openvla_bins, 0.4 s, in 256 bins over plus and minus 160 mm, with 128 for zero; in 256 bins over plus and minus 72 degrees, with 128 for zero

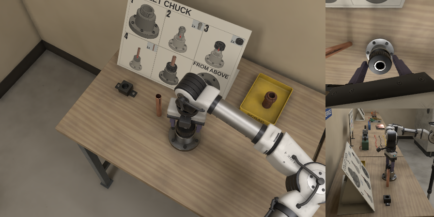R 72 53 1044, 1 46 89, 97 22 -12, 71. Base. Camera 1040, -1 -46 -89

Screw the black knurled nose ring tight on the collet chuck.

128 128 128 128 128 128 111 128 128 128
